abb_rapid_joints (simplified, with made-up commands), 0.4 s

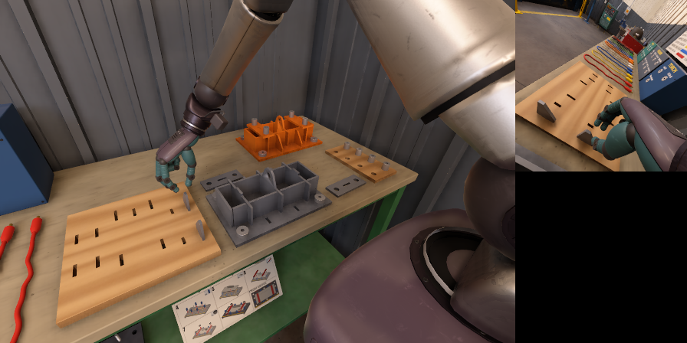R joints -8 53 2 81 -133 -53 68, 560 202 77, -5 0 -100, -1 100 0, 18, tips 15 30 124, 24 63 125, 6 63 125, -10 40 66, -22 39 60. Torso joints 770. Base. Camera 60 273 434, 71 -42 -56, -50 -87 1
MoveAbsJ [-8.5,53.3,1.5,80.7,-133.2,-53.2,68.5], v10, fine, tool0;
g_MoveTo 17.6;
Set_thumb [15.2,30.4,124.4];
Set_index [23.7,62.8,125.4];
Set_middle [6.3,63.2,125.2];
Set_ring [-10.1,40.3,66.2];
Set_little [-21.6,39.3,59.7];
Set_torso [770.2];
Set_base [0.0,0.0,0.0];

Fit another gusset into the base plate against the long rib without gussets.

MoveAbsJ [-8.2,59.0,2.0,79.5,-131.2,-50.0,64.3], v150, fine, tool0;
g_MoveTo 7.7;
Set_thumb [15.3,35.7,123.3];
Set_index [23.8,58.0,124.9];
Set_middle [6.3,58.5,124.7];
Set_ring [-10.1,40.4,65.9];
Set_little [-21.2,38.6,58.9];
Set_base [0.0,-0.1,0.0];
